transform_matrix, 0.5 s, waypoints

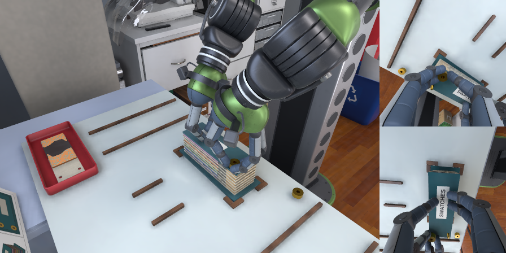R 462 116 94, 0 0 -100, -98 -18 0, 15, tips 0 -16 144, 12 16 146, -12 16 146. L 483 223 97, 1 0 -100, 50 -86 0, 6, tips 0 16 144, 12 -3 145, -12 -12 147. Base. Camera 748 465 446, -46 -66 -60, -81 59 -3
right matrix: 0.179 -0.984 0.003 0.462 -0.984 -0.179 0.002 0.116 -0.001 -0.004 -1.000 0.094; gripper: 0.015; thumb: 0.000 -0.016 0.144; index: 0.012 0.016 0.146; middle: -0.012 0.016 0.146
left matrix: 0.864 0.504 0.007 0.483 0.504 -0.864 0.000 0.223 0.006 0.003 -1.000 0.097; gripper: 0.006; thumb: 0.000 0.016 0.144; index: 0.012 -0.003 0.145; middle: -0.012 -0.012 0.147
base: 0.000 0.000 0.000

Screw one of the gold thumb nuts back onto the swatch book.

right matrix: 0.179 -0.984 0.003 0.461 -0.984 -0.179 0.001 0.116 0.000 -0.003 -1.000 0.091; gripper: 0.018; thumb: 0.000 -0.017 0.144; index: 0.012 0.017 0.146; middle: -0.012 0.017 0.146
left matrix: 0.987 0.162 0.007 0.483 0.162 -0.987 0.001 0.222 0.007 0.000 -1.000 0.098; gripper: 0.000; thumb: 0.000 -0.006 0.133; index: 0.012 0.011 0.138; middle: -0.012 0.012 0.134
